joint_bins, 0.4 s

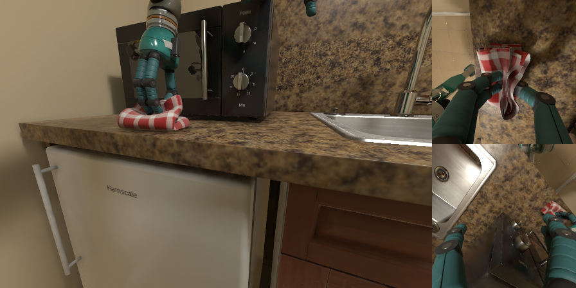R joints 159 0 107 87 57 104 34, 480 -300 1149, 0 0 -100, 0 100 0, 126, tips 0 -75 146, 12 74 147, -12 74 147. L joints 132 11 -95 33 -63 102 4, 556 -65 950, -15 15 -98, 70 -68 -21, 10, tips 0 17 147, 12 -10 148, -12 -11 147. Torso joints 395. Camera 183 -37 969, 89 -38 -26, -39 -92 0

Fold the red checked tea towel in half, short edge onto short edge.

128 128 128 128 128 128 128 255 128 128 128 128 128 128 128 128 128 128 143 130 158 126 107 142 153 128 140 126 128 109 126 128 111 126 128
